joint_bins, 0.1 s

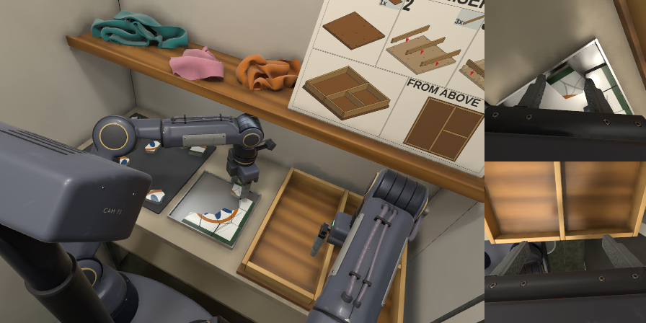R joints 1 -14 -2 86 -21 105 -9, 279 -362 173, 0 0 -100, 0 -100 0, 110. L joints -20 46 37 67 -38 91 16, 466 -54 39, 0 0 -100, -64 -77 0, 58. Torso joints 306. Base. Camera -87 -225 717, 68 21 -70, 41 -91 12

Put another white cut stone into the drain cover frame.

128 128 128 128 128 128 128 255 128 128 128 129 128 127 128 124 128 128 128 128
